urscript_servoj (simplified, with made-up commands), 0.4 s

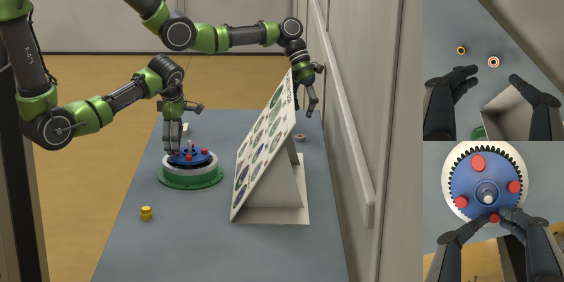R joints -50 4 101 20 -77 141, 349 134 84, 1 -10 -99, -4 -99 10, 19, tips 0 -19 145, 12 18 147, -12 17 146. L joints 24 38 53 39 -79 104, 680 418 103, 0 0 -100, 67 -74 0, 51, tips 0 35 145, 12 -34 146, -12 -33 147. Torso joints 713. Base. Camera 748 -1570 852, -16 91 -39, 99 16 -2
right: servoj([-0.8647, 0.0634, 1.7659, 0.3544, -1.3448, 2.4692])
right: rq_move(217)
right: set_thumb([0.000, -0.019, 0.145])
right: set_index([0.012, 0.018, 0.147])
right: set_middle([-0.012, 0.017, 0.146])
left: servoj([0.4239, 0.6606, 0.9200, 0.6720, -1.3764, 1.8147])
left: rq_move(152)
left: set_thumb([0.000, 0.035, 0.145])
left: set_index([0.012, -0.034, 0.146])
left: set_middle([-0.012, -0.033, 0.147])
set_torso([0.713])
set_base([0.000, 0.000, 0.0000])

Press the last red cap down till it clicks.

right: servoj([-0.8653, 0.0672, 1.7896, 0.3520, -1.3703, 2.4796])
right: rq_move(215)
right: set_middle([-0.012, 0.018, 0.146])
left: rq_move(151)
left: set_thumb([0.000, 0.034, 0.145])
left: set_middle([-0.012, -0.034, 0.147])
set_base([0.000, 0.000, 0.0001])
